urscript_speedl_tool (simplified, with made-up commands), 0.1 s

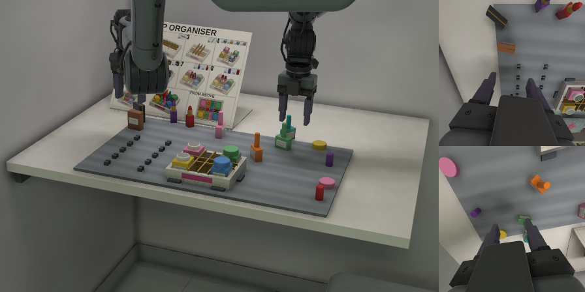R 220 649 1682, 0 100 0, -93 0 37, 56. L -231 634 1781, 0 100 0, 87 0 -49, 66. Base. Camera 767, 1 40 92, 100 -3 0

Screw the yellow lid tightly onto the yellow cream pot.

right: speedl(in_tool([-0.088, -0.089, 0.001, 0.00, 0.01, -0.75]), a=5)
right: rq_move(103)
left: speedl(in_tool([0.000, 0.000, 0.000, 0.00, 0.00, 0.00]), a=5)
left: rq_move(75)
set_base([0.000, 0.000, 0.00])
